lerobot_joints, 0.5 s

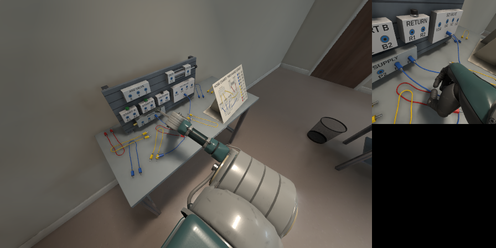R joints 1 36 2 107 4 -76 89, 524 -406 855, 43 14 -89, 30 -95 0, 0, tips 18 37 103, 19 56 104, 7 43 72, -10 40 64, -21 39 58. Torso joints 728. Base. Head -50 48. Camera 103 -65 1448, 43 -51 -74, -77 -64 0
{"j1.pos": 0.9, "j2.pos": 36.2, "j3.pos": 2.2, "j4.pos": 106.5, "j5.pos": 4.0, "j6.pos": -76.1, "j7.pos": 89.4, "grip.pos": 0, "thumb_x.pos": 18.0, "thumb_y.pos": 37.2, "thumb_z.pos": 103.1, "index_x.pos": 19.1, "index_y.pos": 56.0, "index_z.pos": 104.2, "middle_x.pos": 6.6, "middle_y.pos": 43.4, "middle_z.pos": 72.2, "ring_x.pos": -9.9, "ring_y.pos": 40.1, "ring_z.pos": 64.2, "little_x.pos": -21.1, "little_y.pos": 39.5, "little_z.pos": 58.1, "t1.pos": 727.9, "forward.pos": 0.0, "left.pos": 0.0, "turn_left.pos": 0.0, "pan.pos": -50.1, "tilt.pos": 47.9}

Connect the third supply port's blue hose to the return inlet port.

{"j1.pos": -25.5, "j2.pos": 49.9, "j3.pos": 6.2, "j4.pos": 118.0, "j5.pos": 26.4, "j6.pos": -48.6, "j7.pos": 68.2, "grip.pos": 8, "thumb_x.pos": 17.5, "thumb_y.pos": 29.8, "thumb_z.pos": 105.9, "index_x.pos": 17.6, "index_y.pos": 63.8, "index_z.pos": 107.5, "middle_x.pos": 6.5, "middle_y.pos": 43.5, "middle_z.pos": 74.7, "ring_x.pos": -9.9, "ring_y.pos": 40.3, "ring_z.pos": 65.8, "little_x.pos": -20.6, "little_y.pos": 39.5, "little_z.pos": 59.3, "t1.pos": 727.5, "forward.pos": 0.0, "left.pos": 0.0, "turn_left.pos": 0.0, "pan.pos": -49.9, "tilt.pos": 47.9}
